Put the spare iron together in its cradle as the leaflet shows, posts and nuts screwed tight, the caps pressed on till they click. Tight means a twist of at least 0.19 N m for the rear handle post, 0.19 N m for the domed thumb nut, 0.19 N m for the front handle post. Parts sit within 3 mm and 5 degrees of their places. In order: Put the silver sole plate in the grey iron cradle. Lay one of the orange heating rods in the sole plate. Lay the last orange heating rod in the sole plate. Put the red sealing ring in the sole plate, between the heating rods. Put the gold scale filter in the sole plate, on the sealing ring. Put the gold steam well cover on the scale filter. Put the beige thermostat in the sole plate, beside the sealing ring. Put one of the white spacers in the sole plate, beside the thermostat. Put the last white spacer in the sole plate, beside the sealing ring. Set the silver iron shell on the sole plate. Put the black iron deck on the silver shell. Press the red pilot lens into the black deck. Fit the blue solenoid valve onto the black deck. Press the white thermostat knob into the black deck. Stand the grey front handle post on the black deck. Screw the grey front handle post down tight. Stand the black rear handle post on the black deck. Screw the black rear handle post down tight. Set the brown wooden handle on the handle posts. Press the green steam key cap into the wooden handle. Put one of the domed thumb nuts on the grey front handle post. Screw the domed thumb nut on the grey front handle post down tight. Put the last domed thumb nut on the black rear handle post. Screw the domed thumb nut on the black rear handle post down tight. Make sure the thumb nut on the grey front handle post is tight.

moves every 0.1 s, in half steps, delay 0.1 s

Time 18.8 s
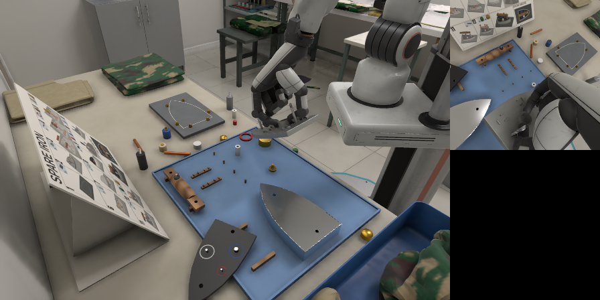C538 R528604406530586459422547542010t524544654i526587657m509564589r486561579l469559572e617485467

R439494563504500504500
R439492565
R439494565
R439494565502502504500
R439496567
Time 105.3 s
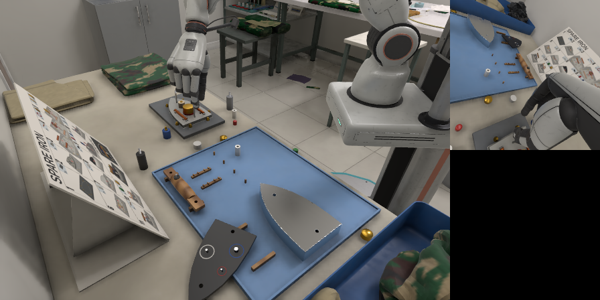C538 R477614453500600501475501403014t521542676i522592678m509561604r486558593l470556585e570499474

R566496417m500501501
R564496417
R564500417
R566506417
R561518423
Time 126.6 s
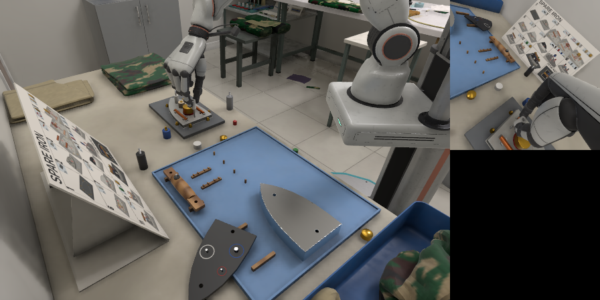C538 R468619465500600500444500417001t521551677i523582678m509564589r486561579l469559572e568501478

R502508500
R502508500
R502510500
R502510500
R502510500
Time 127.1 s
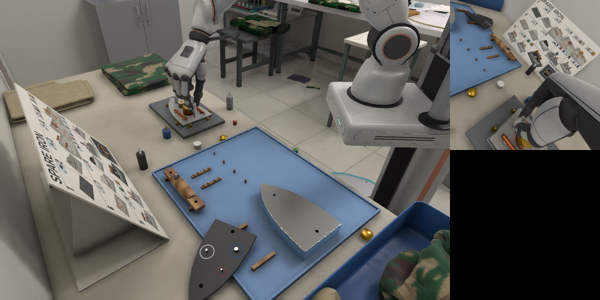C538 R468623465500600500444500417001t521551677i523582678m509564589r486561579l469559572e567502478

R502510500
R502510500
R502508500
R502508500
R502510500
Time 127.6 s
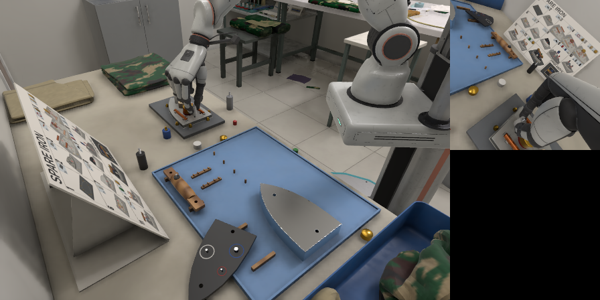C538 R468626465500600500444500417001t521551677i523582678m509564589r486561579l469559572e565503478

R502508498
R502504498
R502502500
R502502500
R502502500
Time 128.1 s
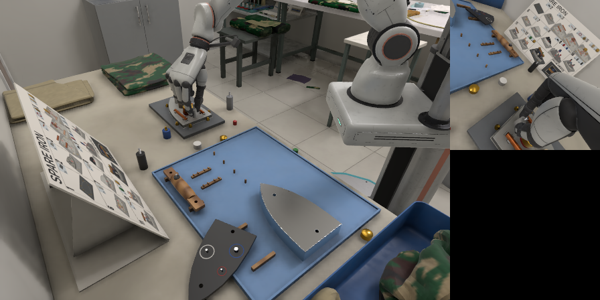C538 R468627465500600500444500417001t521551677i523582678m509564589r486561579l469559572e565503479

R502502500
R500502500
R502498500
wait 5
Rt502507498i501494498
Rt500502500i500498500
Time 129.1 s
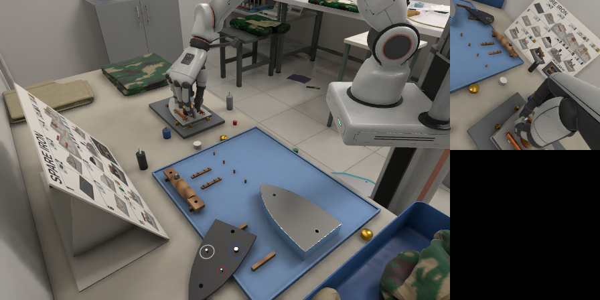C538 R468628465500600500444500417001t521551677i523582678m509564589r486561579l469559572e564503479

Rt500499500i500501500
Rt500499500i500501500
Rt500498500i500502500
Rt500498500i499503500
Rt500495500i499505500m500500503r500499502l500499502
Rt500497500i499503500m500498507r500498506l501498505
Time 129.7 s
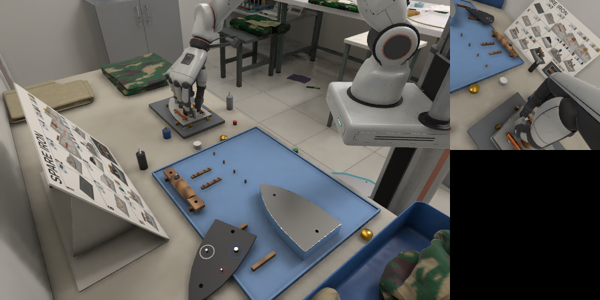C538 R468628465500600500444500417006t521547677i522585678m509564589r486561579l469559572e564503479

Rm500495508r500498505l502496506
Rm499500507r500498509l501498507
R502492500m499501506
R502468500m499501506r500499506l500500505
R502444500m500499505r500500503
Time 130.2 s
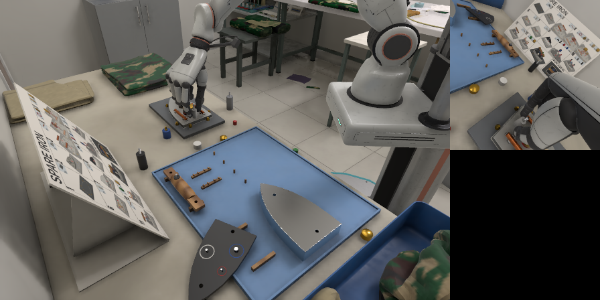C538 R468627465500600500444500417009t521545677i522588679m509562600r486557591l469556582e566502478

R502434500m500500503r500500502
R504442500m500500503l501500501
R502464500
hold
R502502500500500498500
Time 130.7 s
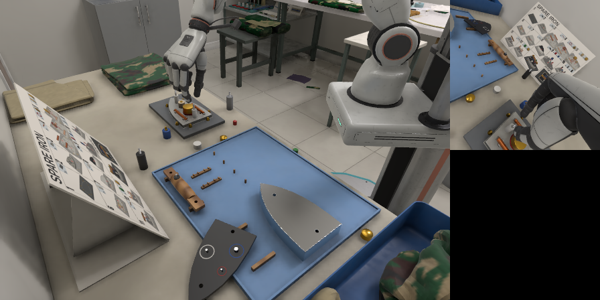C538 R468613464500600500444500417009t521545677i522588678m509561606r486557593l470555584e571499477

hold
hold
Ri500501500
Rt500492501i500511502m500500507
Rt500473503i501528503m499504529
Rt501458502i504542502m496544563
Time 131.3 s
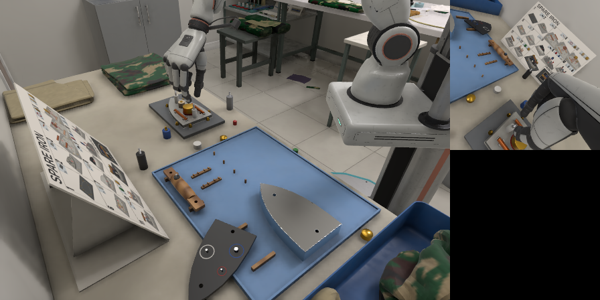C538 R468614464501600500444500417017t521540678i522595680m509561611r486557593l470555584e571499477

Rt501455498i507540498m497570561
Rt500466495i508530495m501577533
Ri508516496m504540506
Rt500493498m503520499
hold
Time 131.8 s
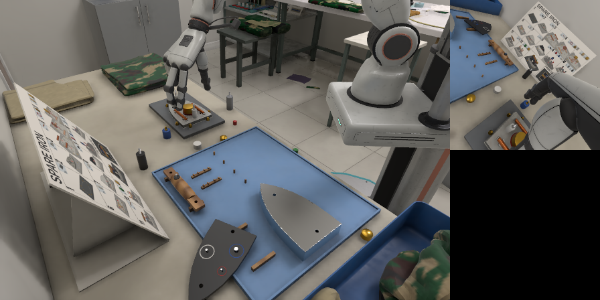C538 R468614464501600500444500417136t521485675i533647678m508643678r486557593l470555584e571499477

hold
Rm500501500 B501499500
B507492500
B516481500
B521474500
